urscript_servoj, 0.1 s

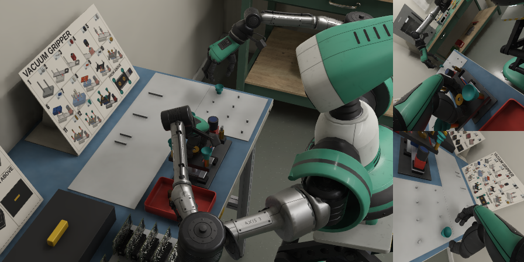R joints 76 86 -61 107 101 -59 -30, 505 -355 71, 7 -8 -99, 70 71 0, 44, tips 15 18 124, 23 77 125, 6 76 125, -10 40 66, -21 39 59. L joints 99 51 -79 115 109 -65 -42, 438 47 108, 16 -2 -99, 18 98 0, 27, tips 16 -27 124, 24 -69 125, 6 -68 126, -9 -40 63, -21 -39 56. Torso joints 190. Base. Camera 28 1088 1169, 27 -70 -66, -93 -37 0
servoj([1.3256, 1.5067, -1.0639, 1.8708, 1.7689, -1.0252, -0.5212]) # right
rq_move(139) # right
set_thumb([0.015, 0.018, 0.124]) # right
set_index([0.023, 0.077, 0.125]) # right
set_middle([0.006, 0.076, 0.125]) # right
set_ring([-0.010, 0.040, 0.066]) # right
set_little([-0.021, 0.039, 0.059]) # right
servoj([1.7347, 0.8858, -1.3754, 1.9992, 1.9073, -1.1372, -0.7283]) # left
rq_move(184) # left
set_thumb([0.016, -0.027, 0.124]) # left
set_index([0.024, -0.069, 0.125]) # left
set_middle([0.006, -0.068, 0.126]) # left
set_ring([-0.009, -0.040, 0.063]) # left
set_little([-0.021, -0.039, 0.056]) # left
set_torso([0.190])
set_base([0.000, 0.000, 0.0000])

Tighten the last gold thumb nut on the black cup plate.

rq_move(138) # right
set_middle([0.007, 0.076, 0.125]) # right
set_little([-0.022, 0.039, 0.059]) # right
servoj([1.8062, 0.9383, -1.4406, 2.1736, 1.5737, -1.0418, -0.0834]) # left
rq_move(182) # left
set_thumb([0.016, -0.026, 0.124]) # left
set_middle([0.006, -0.068, 0.125]) # left
